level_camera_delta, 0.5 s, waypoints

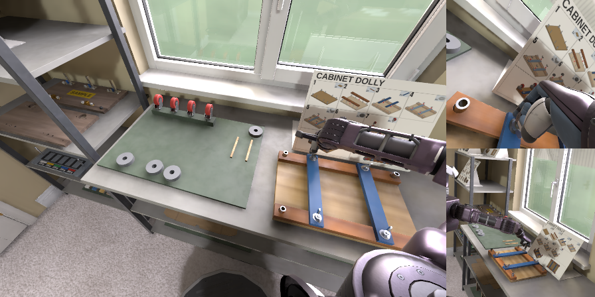R 318 492 414, 0 100 0, 49 0 87, 0, tips 17 36 68, 15 37 104, 5 37 63, -8 33 55, -19 33 50. Base. Head -15 49. Camera 561, 0 75 66, 100 0 0

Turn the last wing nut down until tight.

R521500481500500500500t501501500i499505502m500500501r500500500l500500501 B500500500 E501500
